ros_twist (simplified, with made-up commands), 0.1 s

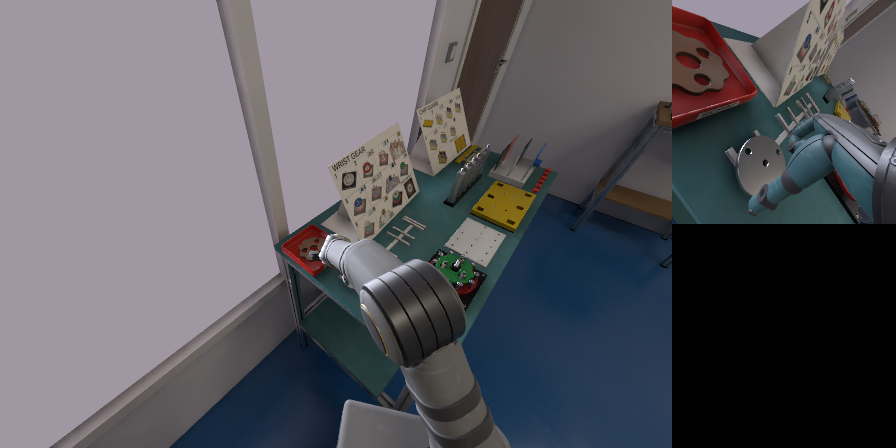R 501 216 851, -1 -6 -100, 93 -36 1, 76, tips 12 -12 103, 17 35 53, 4 118 95. Base. Camera 21 176 1481, 72 15 -68, 20 -98 0

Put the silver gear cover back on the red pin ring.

twist: {linear: {x: -0.002, y: 0.002, z: -0.006}, angular: {x: 0.00, y: 0.00, z: 0.00}}
gripper: {position: 0.076}
thumb: {thumb_x: 0.000, thumb_y: 0.000, thumb_z: 0.000}
index: {index_x: 0.000, index_y: 0.000, index_z: 0.000}
middle: {middle_x: 0.000, middle_y: 0.000, middle_z: 0.000}
cmd_vel: {linear: {x: 0.000, y: 0.000}, angular: {z: 0.00}}
